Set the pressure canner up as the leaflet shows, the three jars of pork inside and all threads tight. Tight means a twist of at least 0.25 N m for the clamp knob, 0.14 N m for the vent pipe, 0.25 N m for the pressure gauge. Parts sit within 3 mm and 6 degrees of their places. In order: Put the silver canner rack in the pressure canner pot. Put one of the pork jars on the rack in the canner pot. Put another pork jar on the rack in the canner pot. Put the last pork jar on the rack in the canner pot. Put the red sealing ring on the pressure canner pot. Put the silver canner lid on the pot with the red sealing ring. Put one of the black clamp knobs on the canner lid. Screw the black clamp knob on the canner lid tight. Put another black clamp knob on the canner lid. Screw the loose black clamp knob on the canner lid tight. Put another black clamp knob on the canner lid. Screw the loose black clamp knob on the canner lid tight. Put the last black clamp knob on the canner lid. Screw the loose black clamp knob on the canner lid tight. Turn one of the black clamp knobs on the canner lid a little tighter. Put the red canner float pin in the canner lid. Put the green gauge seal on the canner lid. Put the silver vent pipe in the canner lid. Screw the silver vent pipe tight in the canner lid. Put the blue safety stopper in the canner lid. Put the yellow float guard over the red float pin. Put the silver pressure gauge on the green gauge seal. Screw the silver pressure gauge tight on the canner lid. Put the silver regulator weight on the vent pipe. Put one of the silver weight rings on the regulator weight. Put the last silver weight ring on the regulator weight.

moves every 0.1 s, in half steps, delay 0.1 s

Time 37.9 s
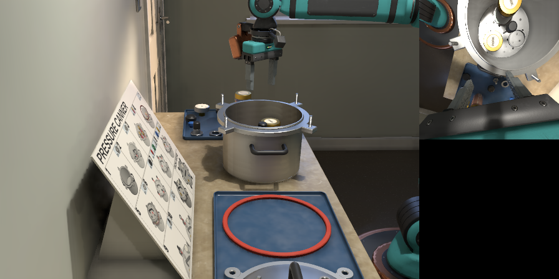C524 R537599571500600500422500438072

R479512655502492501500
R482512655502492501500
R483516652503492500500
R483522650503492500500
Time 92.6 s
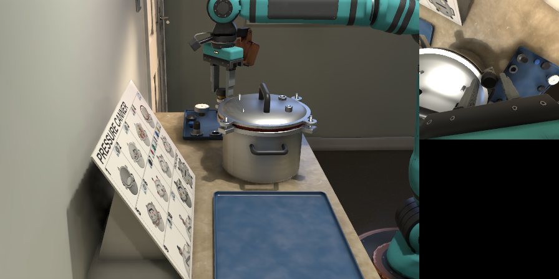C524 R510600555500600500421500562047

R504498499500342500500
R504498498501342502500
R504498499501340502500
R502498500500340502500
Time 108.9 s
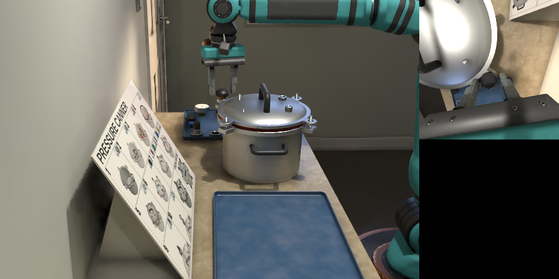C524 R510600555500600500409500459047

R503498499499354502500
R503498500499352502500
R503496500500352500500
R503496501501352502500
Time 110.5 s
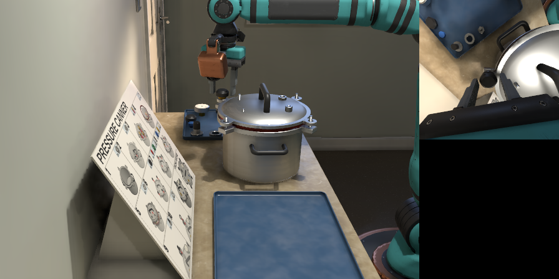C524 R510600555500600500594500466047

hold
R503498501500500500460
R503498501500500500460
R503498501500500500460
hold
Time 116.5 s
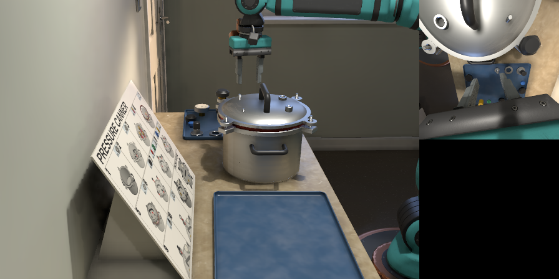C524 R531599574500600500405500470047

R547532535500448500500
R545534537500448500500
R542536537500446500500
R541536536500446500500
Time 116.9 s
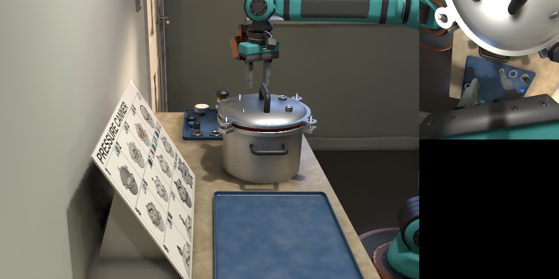C524 R538604579500600500416500446047

R541538536502446501500
R542538534502446501500
R541540533501446501500
R540542531500446500500
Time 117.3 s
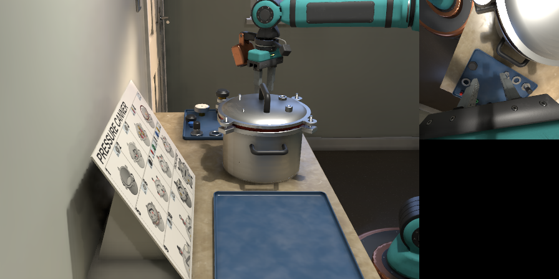C524 R544610585500600500435500424047

R538544531500446500500
R538546530502446499500
R533548529502446499500
R531550527502448499500
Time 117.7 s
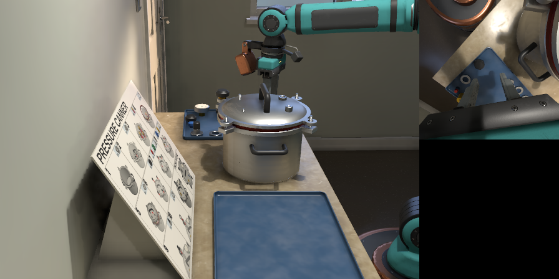C524 R549617590500600500458500409047

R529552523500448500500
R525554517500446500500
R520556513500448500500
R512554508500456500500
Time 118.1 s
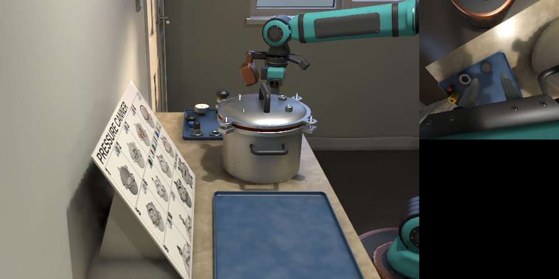C524 R553625593500600500485500401047

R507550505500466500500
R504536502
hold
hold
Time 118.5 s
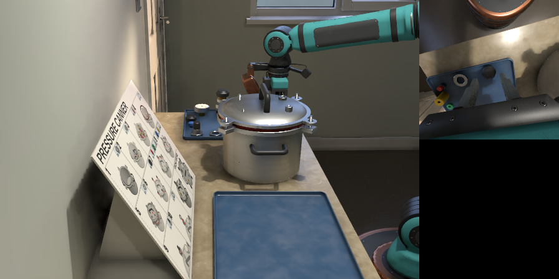C524 R554633594500600500503500400047

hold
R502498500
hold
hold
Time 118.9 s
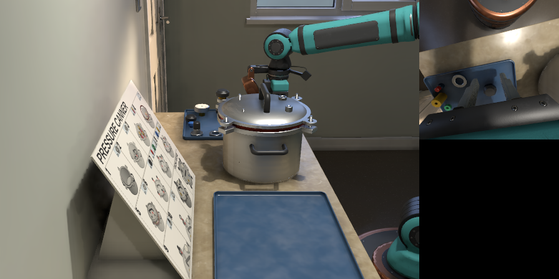C524 R554633594500600500503500400047

hold
R480496501500494502500
R458496505500488502500
R428496509500482500500
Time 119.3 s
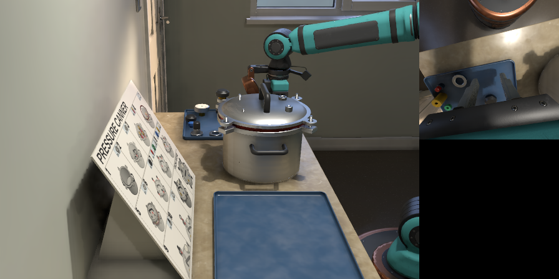C524 R553633594500600500504500400047

R409498513500478500500
R411498513500478500500
R427502510500480500500
R453500508
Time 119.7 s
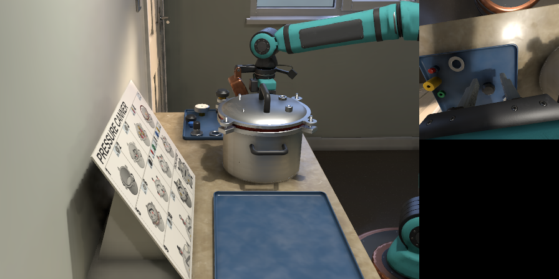C524 R541633596500600500515500401047

hold
hold
hold
R500498498
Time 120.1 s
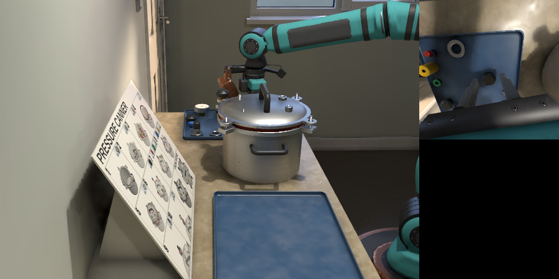C524 R536633597500600500519500402047

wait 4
R503498496
hold
hold
R492504500
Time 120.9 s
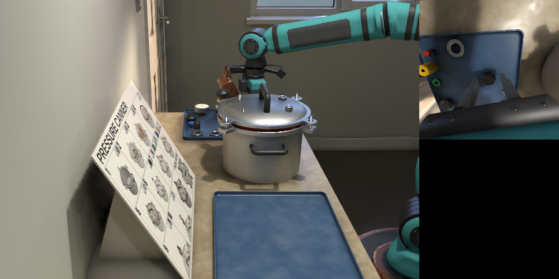C524 R536633597500600500519500402047

R484514501
R479528502
R484540501
R490540500
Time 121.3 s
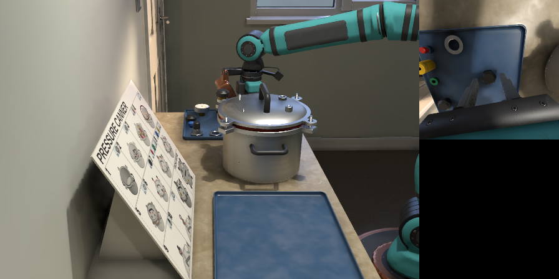C524 R533637597500600500519500402047

R496534499
R500522498
hold
hold
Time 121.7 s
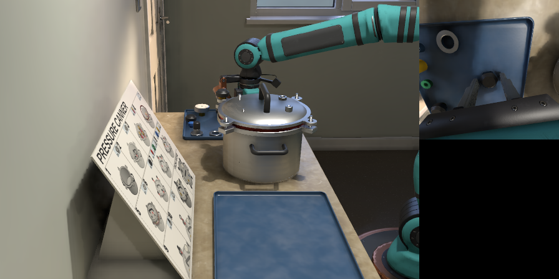C524 R533642597500600500519500402047

hold
R502498498500500502460
R502498498500500502460
R502498498500500500460
R502498498502500500490
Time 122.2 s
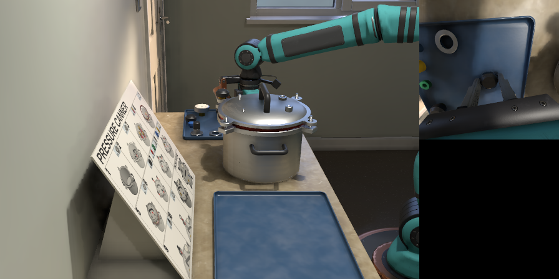C524 R533642597499600500519500402037

R502494498502500500490
R502476498500500500490
R502454498500500500500
R502428500
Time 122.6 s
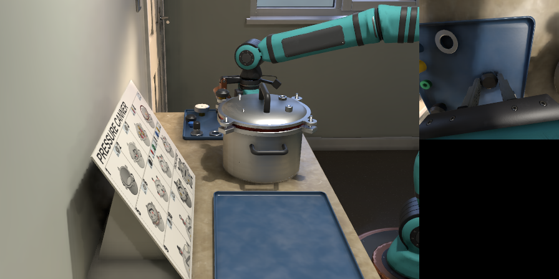C524 R533641597500600500519500402037

R502412500
R502414500
R502424498
R502450498
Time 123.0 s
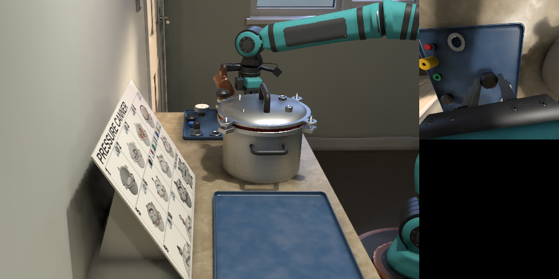C524 R533629597499600500519500402037

R502472498
hold
hold
R502496498
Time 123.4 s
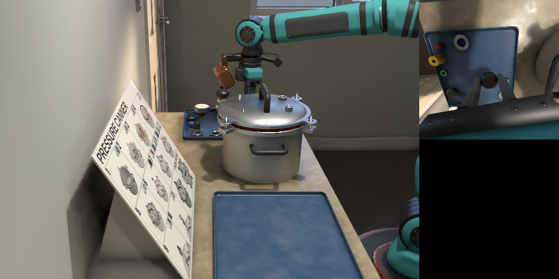C524 R533624597500600500519500402037

hold
R502492498500498500500
R503472493500490500500
R507446483500478500500
R514418464500466500500
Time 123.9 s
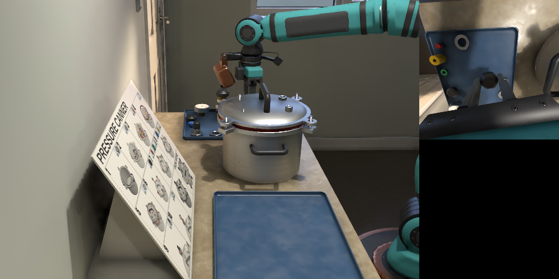C524 R533622597500600500523500403037

R522400443500454500500
R528396423500448500500
R537400407500446500500
R539410395500444500500
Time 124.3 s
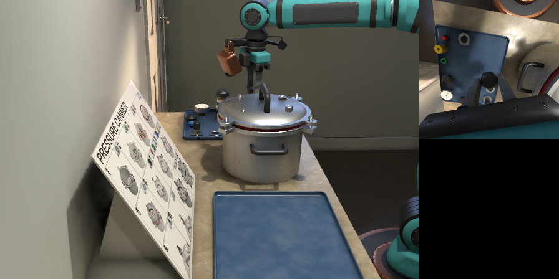C524 R536607587500600501546501411037

R542420389500444500500
R543426383498444499500
R543432381498444499500
R546434379498444499500
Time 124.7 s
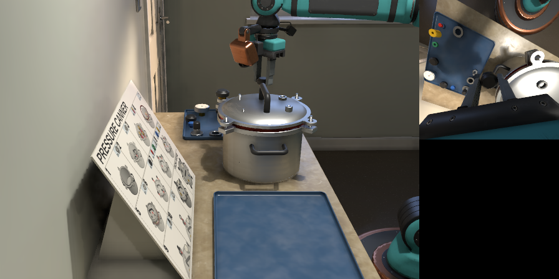C524 R542596571500600501569501428037

R545436379499444499500
R546436381499444501500
R547438381497444500500
R546440378498444501500
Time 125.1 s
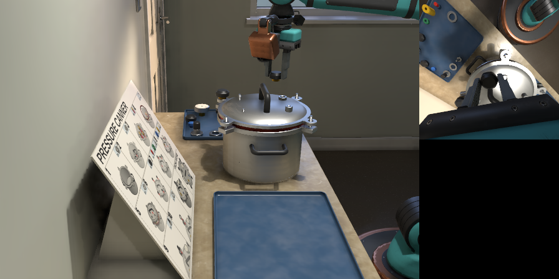C524 R548587553499600501587501451037

R547444375499444498500
R547450374499444498500
R548458373499444498500
R549474372498444499500
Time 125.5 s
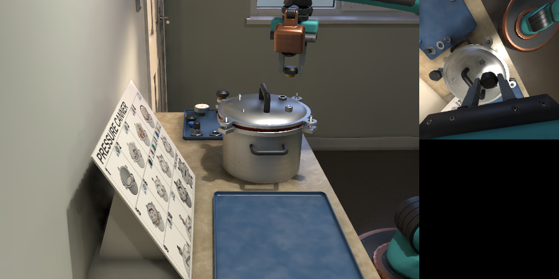C524 R555579534500600501598501478037

R550494374498444500500
R544528388498446500500
R535558409498450500500
R522574440498460500500
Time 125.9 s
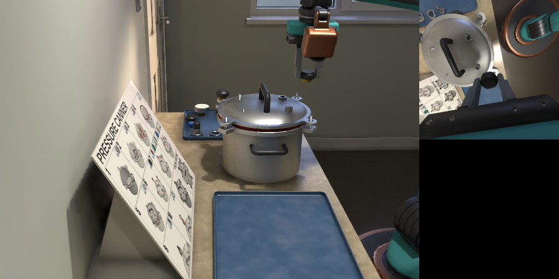C524 R562581517499600501600501506037

R512574467498470498500
R506552485
hold
hold
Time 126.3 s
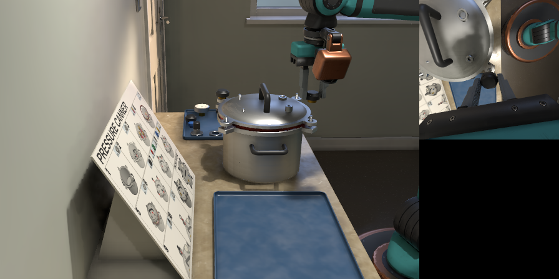C524 R563590513500600500598500519037

hold
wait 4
R504500503
hold
hold
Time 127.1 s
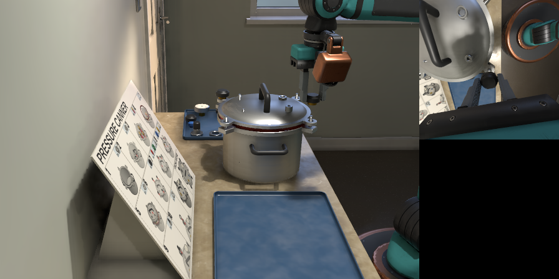C524 R563591513500600500598500519037

hold
hold
R502514502
R504530503
R504540503
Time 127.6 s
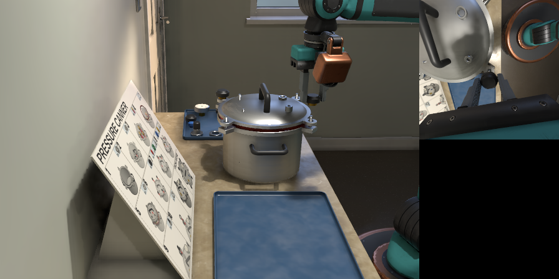C524 R563592513500600500598500519037

R502540500
R502534500
R502528500
R502522500
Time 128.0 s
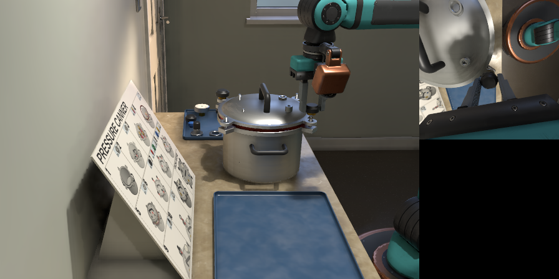C524 R563598513500600500598500519037

R502518500
hold
R502504500500506502500
R502504500500544500500
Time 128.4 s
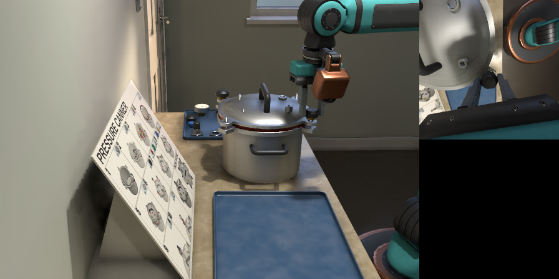C524 R563600513500600500598500519037

R502504500500588502500
R502504500500624500500
R502504500500644502500
R502502502500650500500
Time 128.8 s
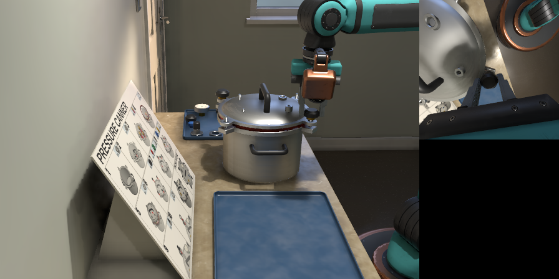C524 R563600513500600500595500469037

R503502501501654502500
R501502502500654500500
R501502502500654500500
R503502502500654500500
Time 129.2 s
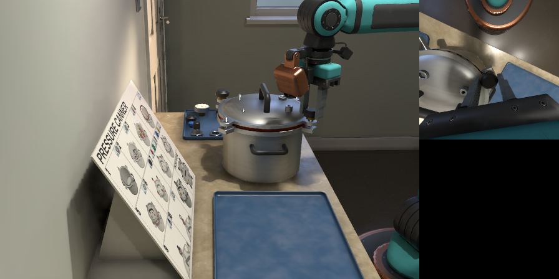C524 R563600513500600500545500411037

R503502504500656500500
R503502503500656500500
R504502502500656500500
R504502503500654500500
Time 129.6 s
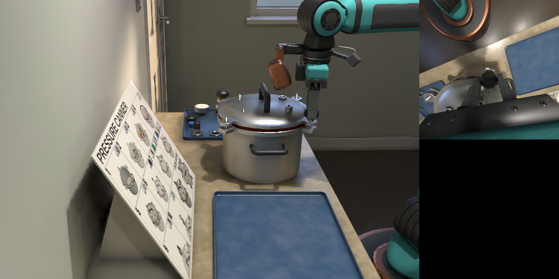C524 R563600513500600500468500405037

R503502503500654500500
R504502502500654500500
R504504502500656500500
R504504501500656500500
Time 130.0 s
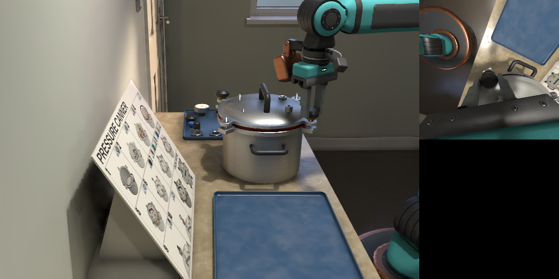C524 R563600513500600500410500456037

R504504500500656500500
R504504501500654500500
R504504500500654500500
R504504501500654500500
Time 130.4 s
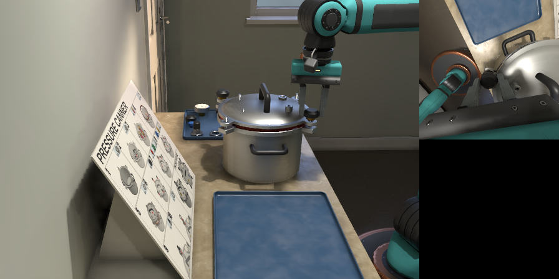C524 R563600513500600500406500533037

R504502501500648500500
R503502501500612500500
R504502502500568500500
hold
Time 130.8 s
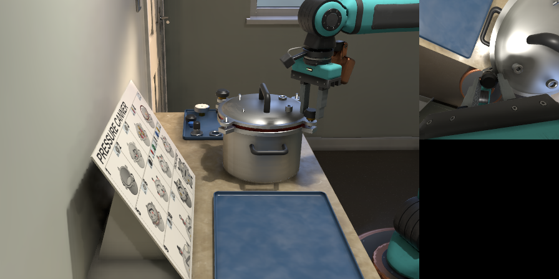C524 R563600513500600500444500583037

hold
hold
hold
R503502502500502500514
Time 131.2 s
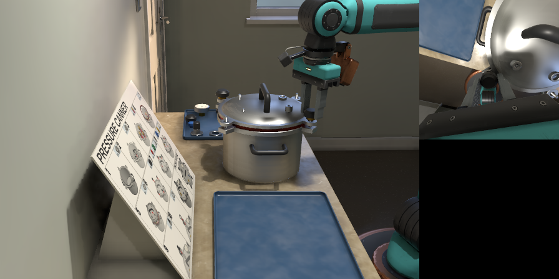C524 R563600513500600500448500585037

R503502502500500500510
hold
R501498498500500500500
R501498498500494500500
R503498499500458500500
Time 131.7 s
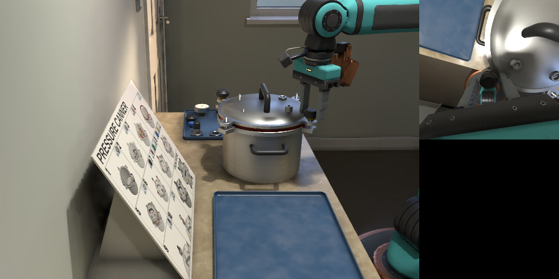C524 R563601513500600500448500586047

R502498501500414500500
R502498501500378500500
R502498501500360500500
R501498502500352500500
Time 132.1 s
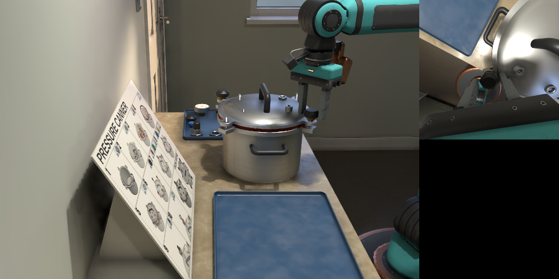C524 R563601513500600500418500558047

R503498501501350502500
R502498499503350501500
R502498500502350502500
R502498500502350500500
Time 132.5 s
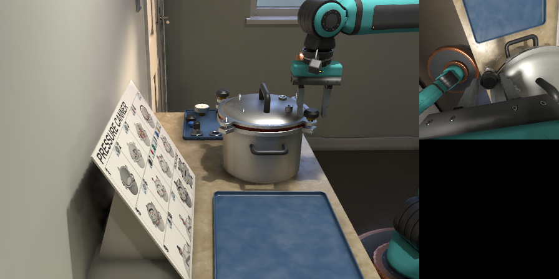C524 R563601513500600500401500485047

R502498500500350500500
R502496501500350500500
R502496501500350500500
R501496501500348500500
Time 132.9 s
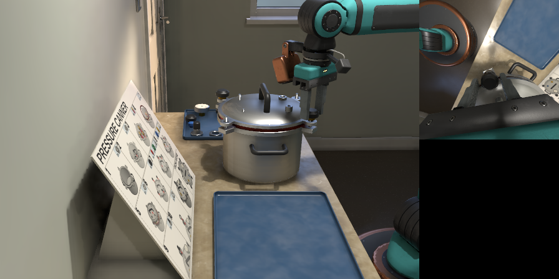C524 R563601513500600500440500420047

R503498501500348500500
R503498501500348500500
R502498500500350500500
R502498500500350500500
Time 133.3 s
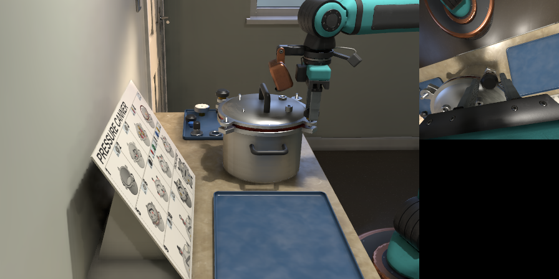C524 R563601513500600500515500401047

R500498500500350500500
R502498501500350500500
R502498501500350500500
R501498501500350500500
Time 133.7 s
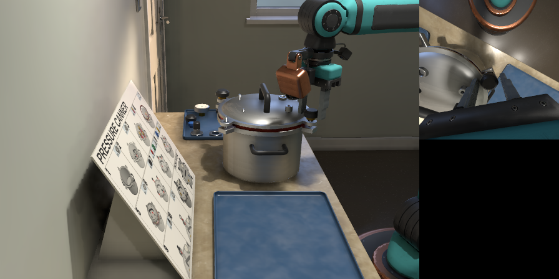C524 R563601513499600500580501440047

R501498502500350500500
R500500500500350500500
R502500500502348500500
R502498500502348500500
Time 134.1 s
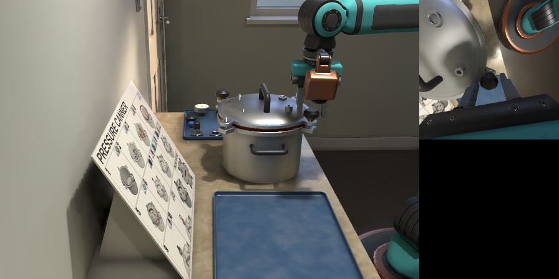C524 R563601513499600500599501513047

R502498500502348498500
R502498501501350498500
R501498498501358498500
R501498499500394500500
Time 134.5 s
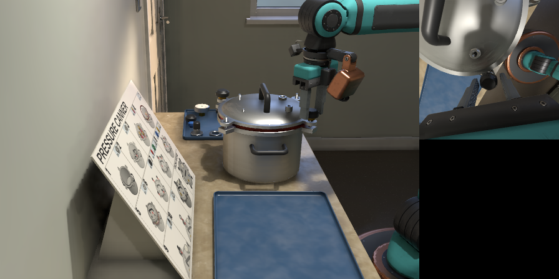C524 R563601513500600500561500579047

R502498499500436500500
R503498501500470500500
hold
hold
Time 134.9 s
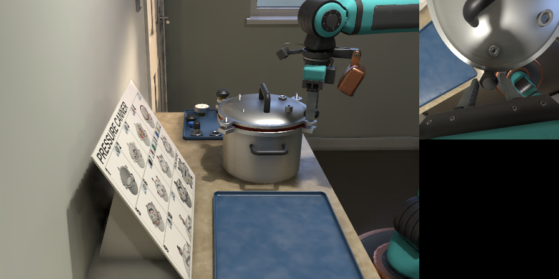C524 R563601513500600500528500596047

hold
hold
R502498499500500500460
R502498499500500500460
R502498499500500500460
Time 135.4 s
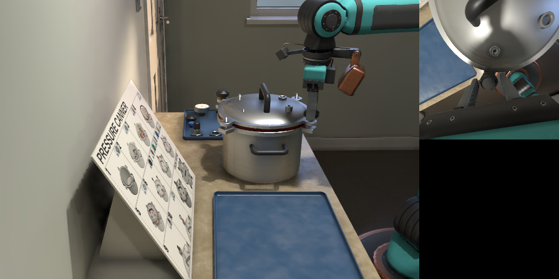C524 R563601513500600500527500596036

R502498501500500500490
R502498501500524500490
R502498499500566500490
R502498499500606500500
